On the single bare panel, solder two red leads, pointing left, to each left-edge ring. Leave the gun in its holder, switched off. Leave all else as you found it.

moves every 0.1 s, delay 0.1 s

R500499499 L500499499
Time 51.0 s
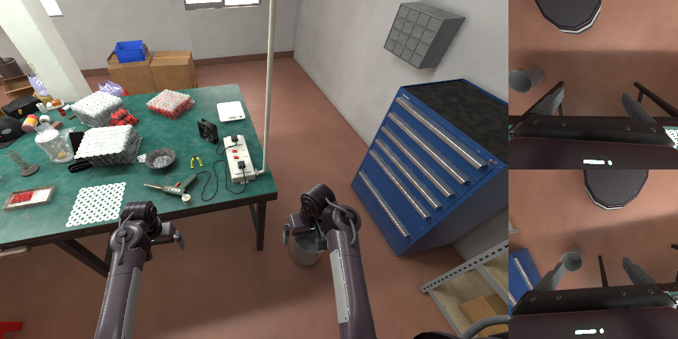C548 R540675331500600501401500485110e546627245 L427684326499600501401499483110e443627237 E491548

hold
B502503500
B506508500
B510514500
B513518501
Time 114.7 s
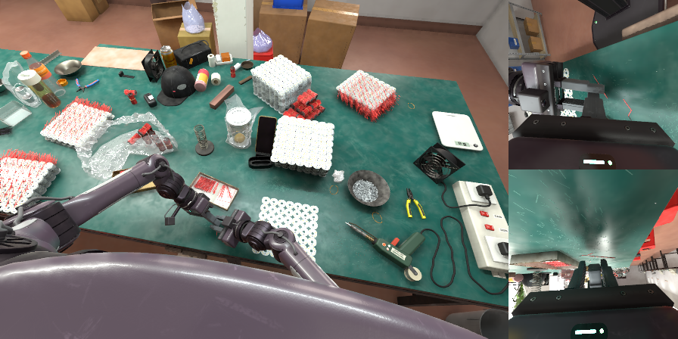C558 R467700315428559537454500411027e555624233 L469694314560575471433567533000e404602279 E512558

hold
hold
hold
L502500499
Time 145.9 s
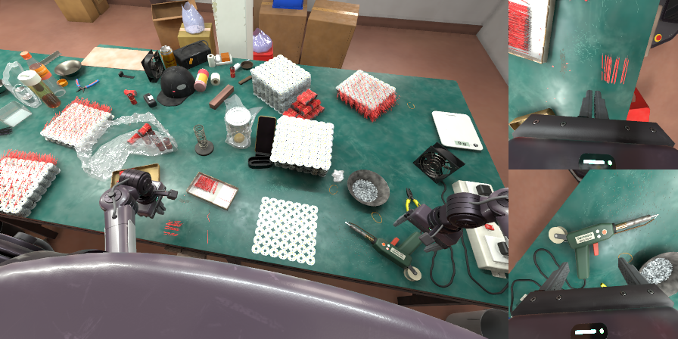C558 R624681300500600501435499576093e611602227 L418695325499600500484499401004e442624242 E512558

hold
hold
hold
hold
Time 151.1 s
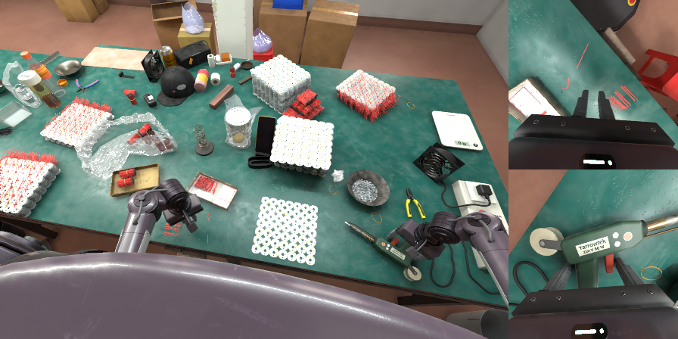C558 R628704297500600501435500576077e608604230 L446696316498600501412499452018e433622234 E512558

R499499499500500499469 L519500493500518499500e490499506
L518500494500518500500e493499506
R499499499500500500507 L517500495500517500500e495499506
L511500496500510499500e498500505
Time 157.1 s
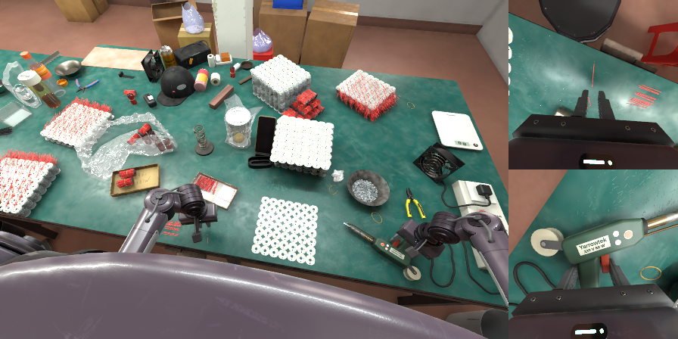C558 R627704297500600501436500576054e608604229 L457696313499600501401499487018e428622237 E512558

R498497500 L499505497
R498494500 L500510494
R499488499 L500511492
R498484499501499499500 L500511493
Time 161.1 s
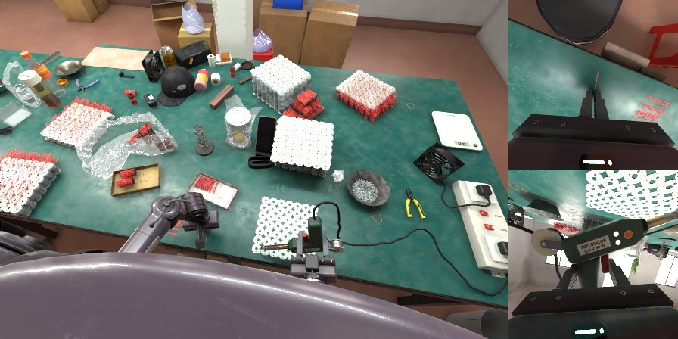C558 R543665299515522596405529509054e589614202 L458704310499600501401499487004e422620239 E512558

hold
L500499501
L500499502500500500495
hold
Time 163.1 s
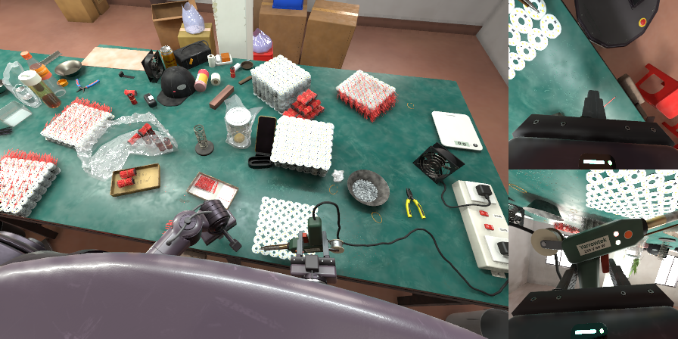C558 R543665299515522596405529508054e588614202 L472699304492600504424497435000e424620233 E512558

L510497493502483501500
L510498493502483501500
L510499493502483501500
L509499493501483502500
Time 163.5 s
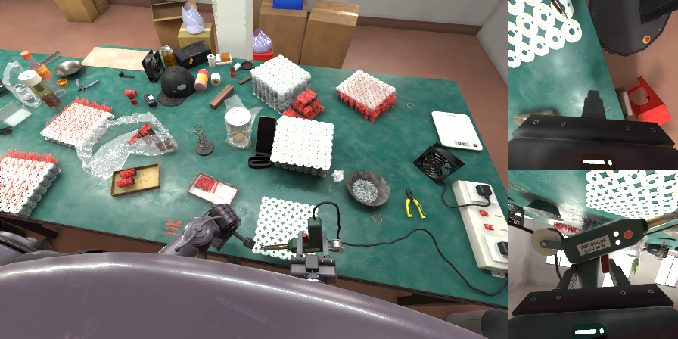C558 R543665299515522596405529508054e588614202 L477698301489599504444497417000e423620235 E512558

L509498494501483502500
L510497494502483501500
L510497493502483501500
L510498494502483501500
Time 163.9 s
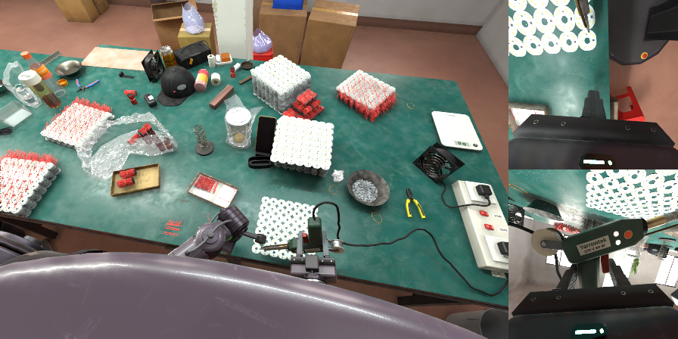C558 R543665299515522596405529508054e588614202 L481697299485599503468498405000e424620238 E512558

L509499493502484501500
L511501492501490501500
L513502491
L509501494
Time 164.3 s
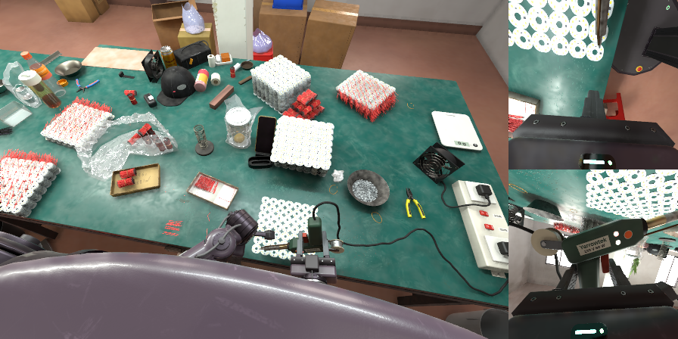C558 R543665299515522596405529508054e588614202 L486697296483599502490500400000e425621241 E512558

hold
hold
hold
hold
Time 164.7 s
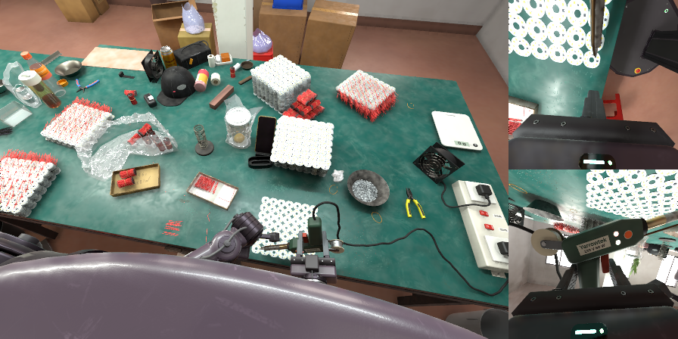C558 R543665299515522596405529508054e588614202 L488697295483599502490500400000e426621242 E512558

hold
hold
R498501500 L500503500
R496503502 L501506501
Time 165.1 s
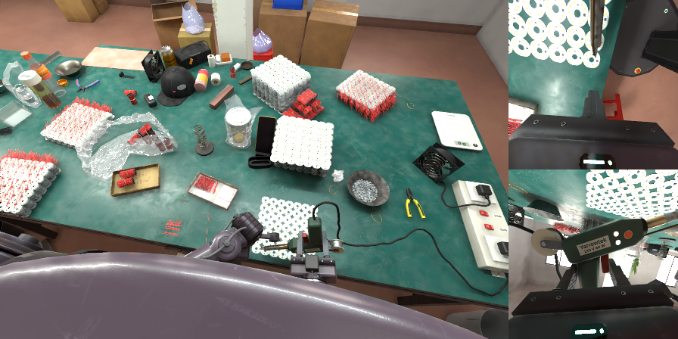C558 R543665299515522596405529508054e588614202 L488698295483599501490500400000e426622242 E512558

R496505503 L501506502
R496505503500499499500 L501506502
R495505502 L501505501
R494505500 L501504500
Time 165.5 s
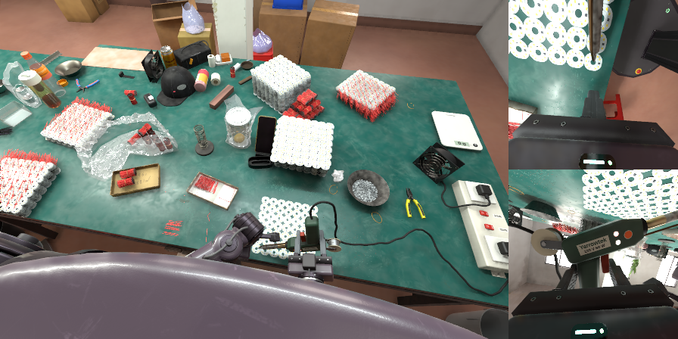C558 R541667301515522597405529508054e586615203 L489700296483599501490500400000e428622242 E512558

R496503499 L500502499
hold
hold
hold
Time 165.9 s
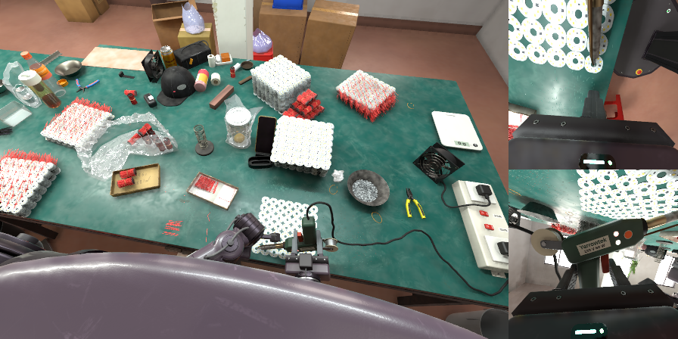C558 R540669301515522597405530508054e585616203 L489702296483599501490500400000e428622243 E512558

R499499499 L495495500500500500515
R498499498 L490492501500502500500
L487494504499508499500
R497499498 L486498507499514499500
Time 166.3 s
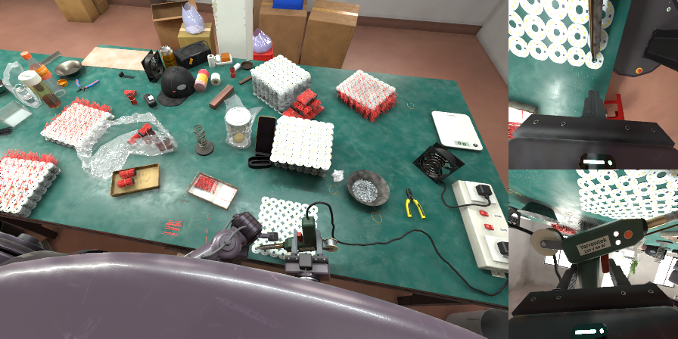C558 R540669301514522597405529508054e584616203 L486700296483599502487500401000e426621240 E512558

L487500508499516499500
L487500507498517498500
L488500507498517498500
L488500507499517499500
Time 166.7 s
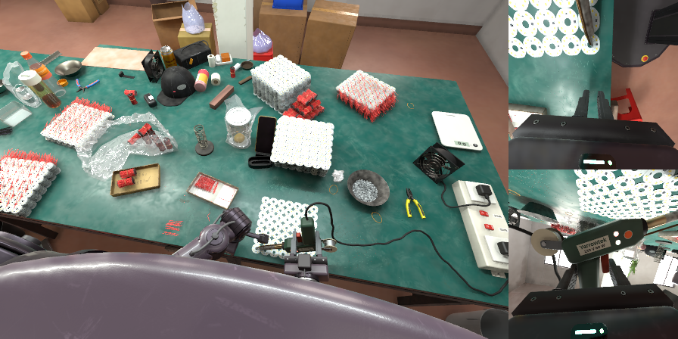C558 R539669300515522596405529508054e584616203 L481699300486599503466498406015e425621238 E512558

L487499508499517499500e496499498
L486499508499517498500e498499497
L486499508498517498500
L487499507498517499500
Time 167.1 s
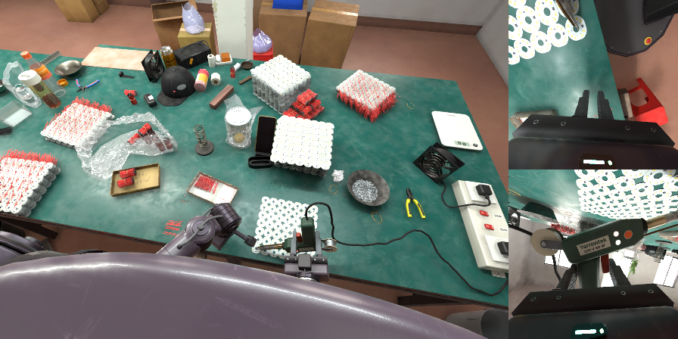C558 R539669301515522597405529508054e584616203 L476699303489599504442497419015e423620236 E512558

L487499507499517499500
L487499507499517498500
L487500507498517498500
L487500506498517499500
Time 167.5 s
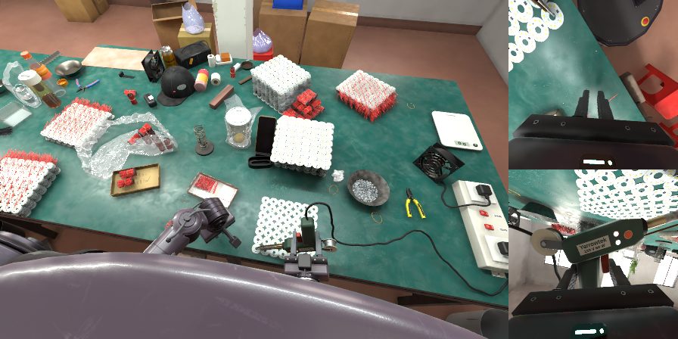C558 R539669300515522597405530508054e584616203 L470699307493600504422497437015e424620234 E512558

L487499507499517499500
L487499508499517499500
L488499507498517499500
L489499506498517498500
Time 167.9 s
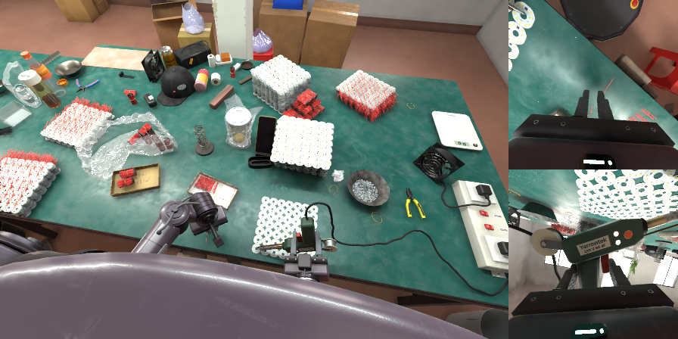C558 R539669300515522597405530508054e584616203 L464699310496600504408497460015e426620235 E512558

L489499507499516498500
L489500506499515499500
L493500503499510500500
hold
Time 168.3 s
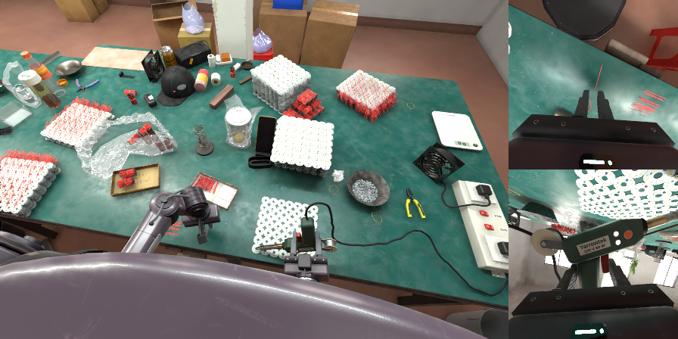C558 R539669300515522597405530508054e584616203 L459699313499600502401499485015e427621238 E512558

L500499500
hold
hold
hold
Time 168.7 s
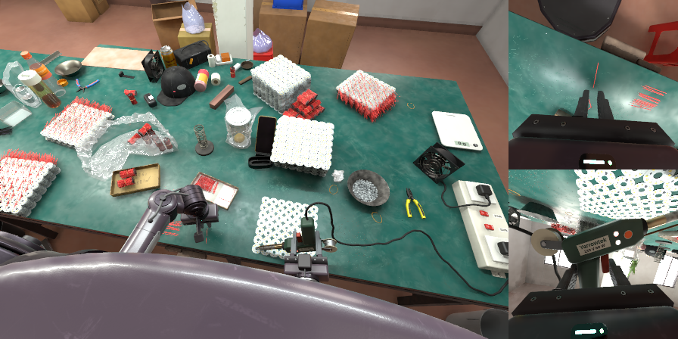C558 R539669300515522597405530508054e584616203 L458699314499600501401499488015e427621238 E512558

L500503496500502500500
L500506493500505500500
L499507492500506500500
L500507493500505499500
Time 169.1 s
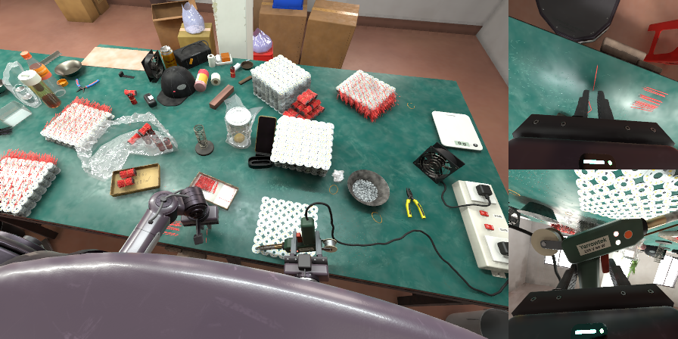C558 R539669300515522597405530508054e584616203 L458701312498600501400499491015e425621238 E512558

L500507496
L500507498500501500500
L499505499e493498506
L500503499e494498505
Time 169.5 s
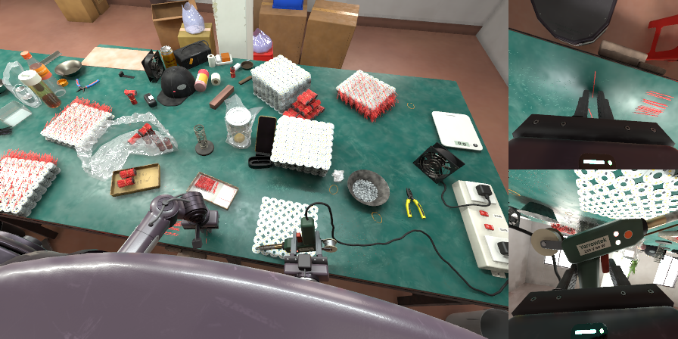C558 R539669300515522597405530508054e584616203 L458704311499600501400499496015e422620239 E512558

L500502499e498500502
hold
hold
hold
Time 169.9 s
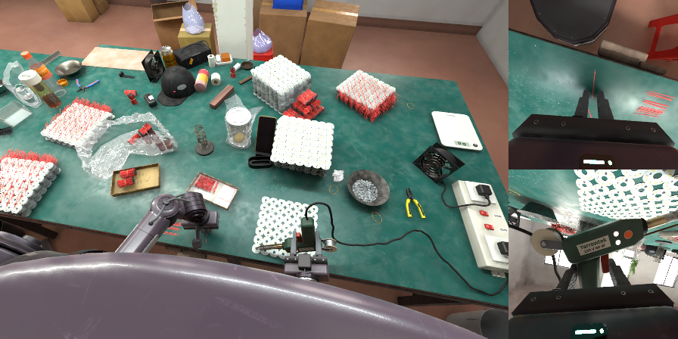C558 R539669301515522597405529508054e584616203 L458704311499600501400499496015e421620240 E512558

hold
L500502499500500500485
hold
hold
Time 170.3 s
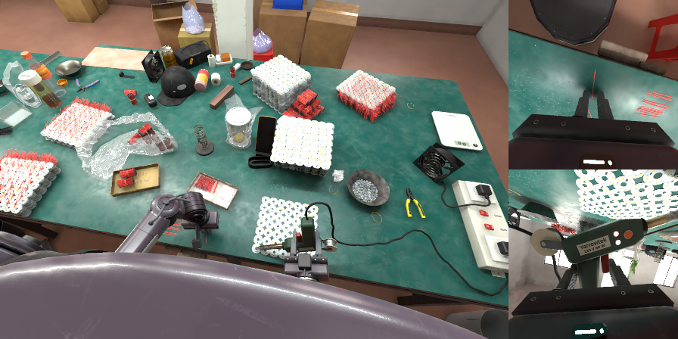C558 R539669301515522597405530508054e584616203 L458704311499600501400499496015e421620240 E512558

hold
hold
hold
hold
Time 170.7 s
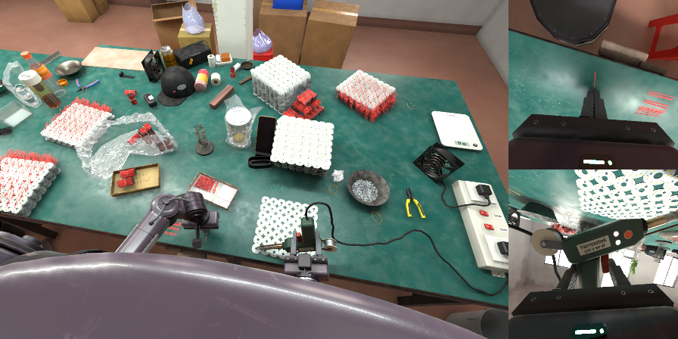C558 R539669301515522597405529508054e584616203 L458704311499600501400499497001e421620241 E512558

L499498499
L501493499
L508489496
R500498498 L514489492501499500500
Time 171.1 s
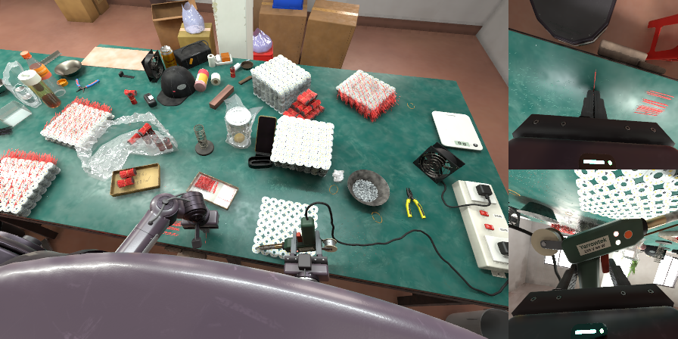C558 R539669300515522596405530508054e584616203 L459702310499600501400499496000e423620239 E512558

L514492492501492501500
L512497493501485501500
L511499494502482501500
L510499494502481502500
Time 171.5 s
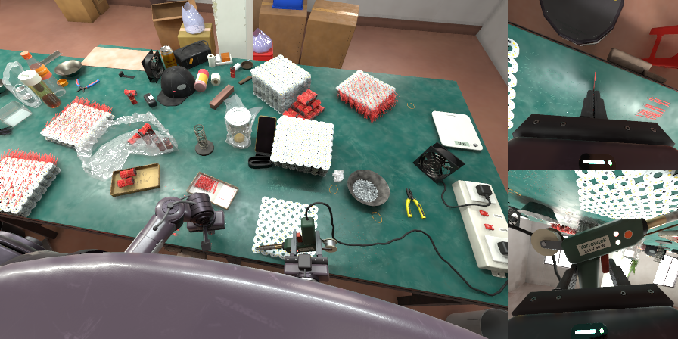C558 R539669300515522597405529508054e584616203 L464700308498600502401499484000e424620236 E512558

L510498494502482502500
L510498494502482501500
L510498494502482501500
L511497494502482501500
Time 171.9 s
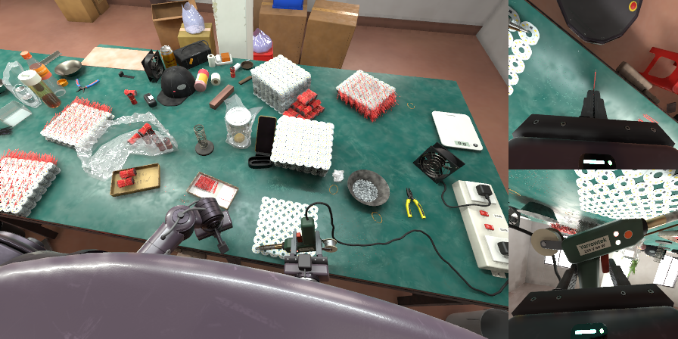C558 R539669300515522597405530508054e584616203 L469700306495600504410497457000e424620234 E512558

L510498494502482501500
L510499494502482502500
L511499495502482502500
L510499495502482501500
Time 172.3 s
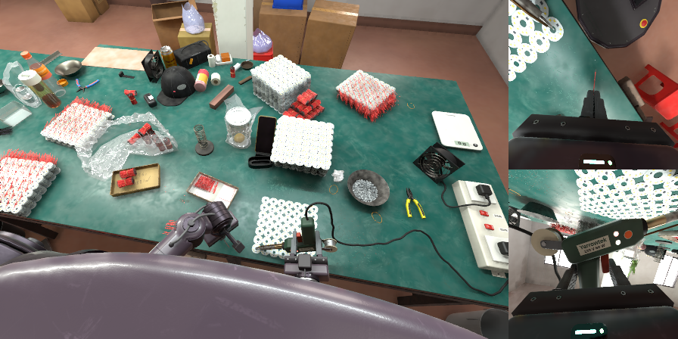C558 R539669300515522597405530508054e584616203 L474699303491600504426496433000e423620234 E512558

L510499495502482501500
L510498495502482501500
L510498495502482501500
L510499494501482501500
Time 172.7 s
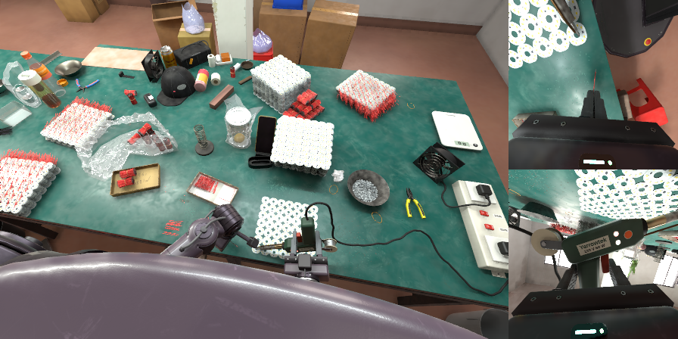C558 R539669300515522597405529508054e584616203 L479699302488599504448497415000e424620236 E512558

L509500494501482502500
L509500493502482502500
L509499493502482501500
L509499494502483501500
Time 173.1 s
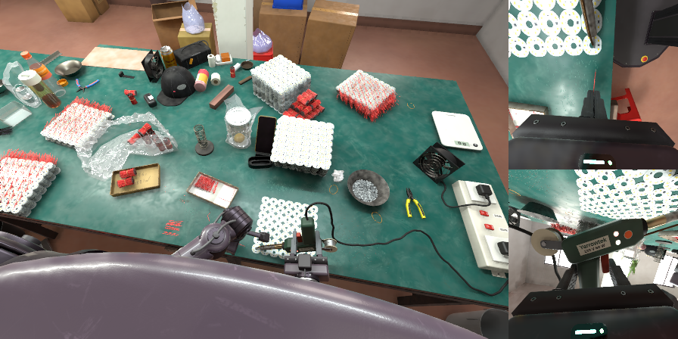C558 R539669300515522597405529508054e584616203 L483699299485599503474498404000e425621239 E512558

L512501493501490501500
L513504492
L509506494
L504506497
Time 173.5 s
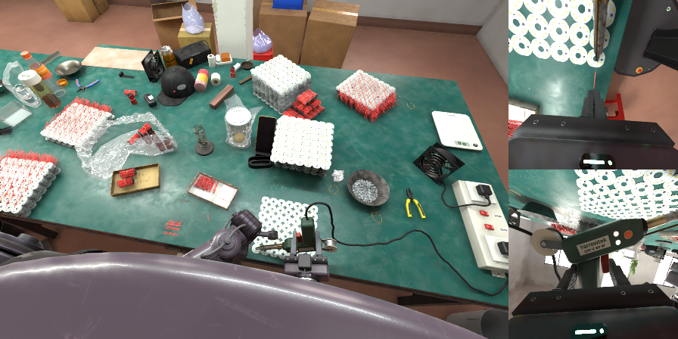C558 R539669300515522597405529508054e584616203 L488699297483599501490500401000e427622242 E512558

L502504499
L500503500
L499502500
hold
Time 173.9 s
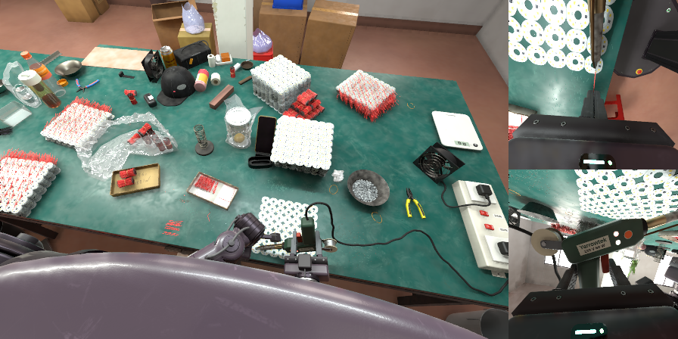C558 R539669300515522597405529508054e584616203 L489702296483599501490500401000e429622243 E512558

hold
hold
R498500499 L499501499500499500500
R497500500 L498503500
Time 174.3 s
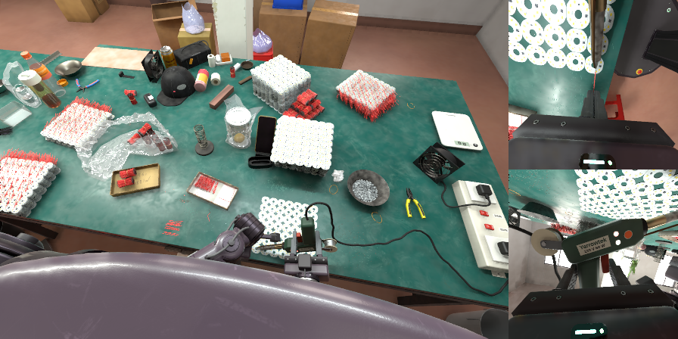C558 R539669300515522597405529508054e584616203 L489702296483599501489500401000e429622243 E512558

R497500500 L499503500
R498501500 L499502500
R499503500
R500503499
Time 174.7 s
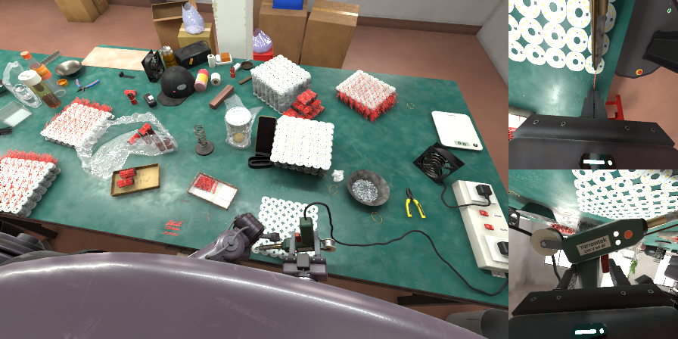C558 R538670301515522597405529508054e583617203 L489703296483599501490499400000e429622242 E512558

R500502499
R499501499
hold
hold
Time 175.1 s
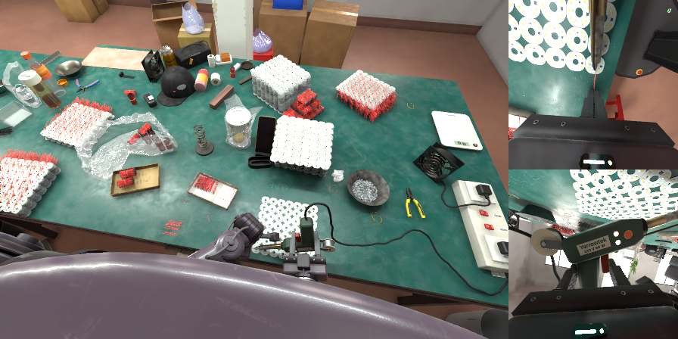C558 R539671301514522597404528508054e583617203 L489703297483599501490500400000e429622242 E512558

hold
hold
hold
hold
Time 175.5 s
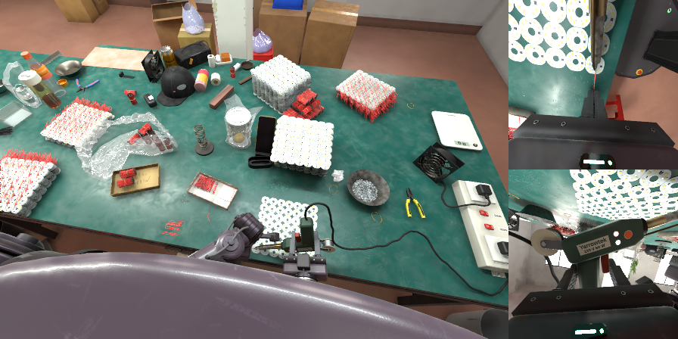C558 R539671301514522597404528508054e583617203 L489703297483599501490499400000e429622243 E512558

hold
hold
hold
hold
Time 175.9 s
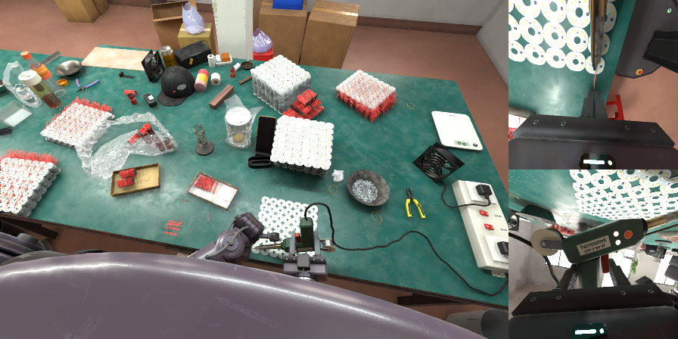C558 R539671301514522597404528508054e583617203 L489703297483599501490499400000e429622242 E512558

hold
hold
hold
hold
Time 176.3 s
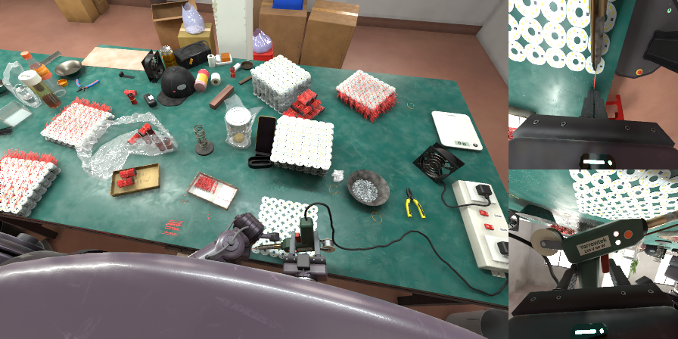C558 R538671301514522597404528508054e583617203 L489703297483599501490499400000e429622243 E512558

hold
hold
hold
hold
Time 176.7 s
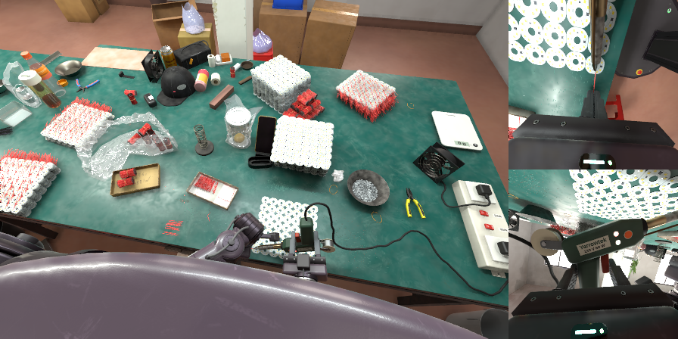C558 R538671301514522597404528508054e583617203 L489703297483599501490499400000e429622243 E512558

hold
hold
hold
hold
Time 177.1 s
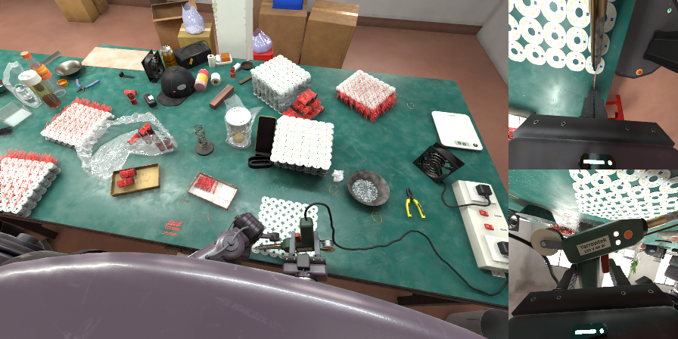C558 R538671301514522597404528508054e583617203 L489703297483599501490499400000e429622242 E512558

hold
hold
hold
R500497499
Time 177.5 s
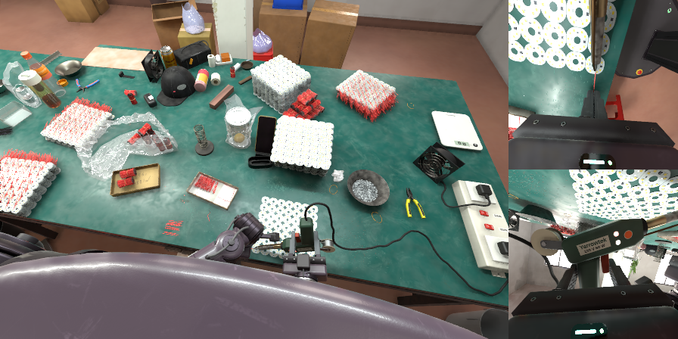C558 R538671301514522597404528508054e583617203 L489703297483599501490500400000e429622242 E512558

R502493498
R505491498
R507492498
R505495499
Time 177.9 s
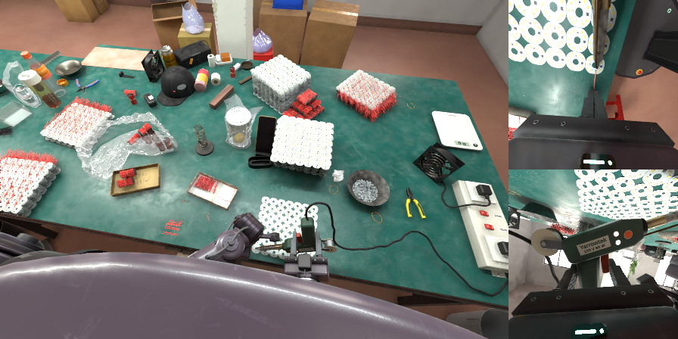C558 R540668300514522596405530507054e586615202 L489703296483599501490500400000e429622242 E512558

hold
L499501499
hold
hold
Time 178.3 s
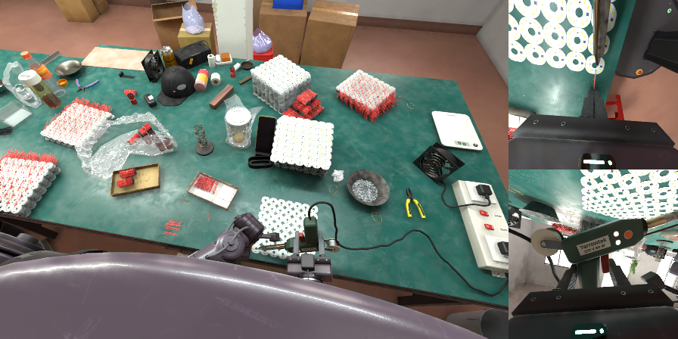C558 R541668300514522597405530508054e586615202 L489703296483599501490500400000e429622242 E512558

hold
L499498499
L499496499
L498495499
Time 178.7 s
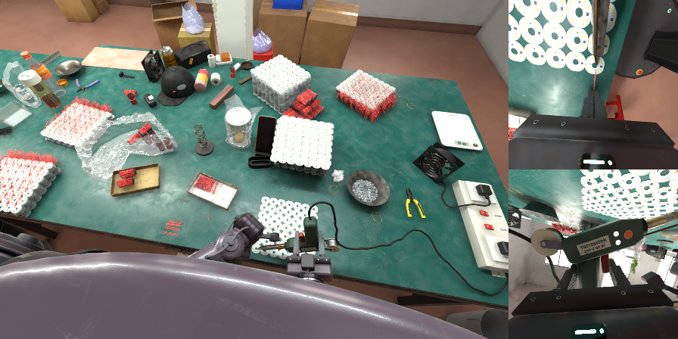C558 R541668300515522597405529508054e586615202 L489703296483599501490500400000e429622242 E512558

L496497500
L496499500
L498499499
hold
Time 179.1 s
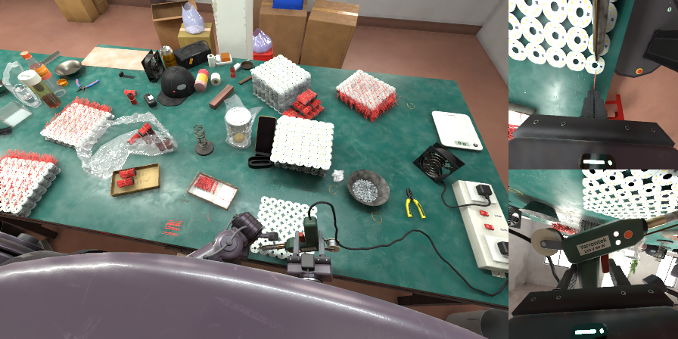C558 R541668300515522597405529508054e586615202 L488702297483599501490500400000e428622242 E512558

hold
hold
L502503499
L504505499500500500514
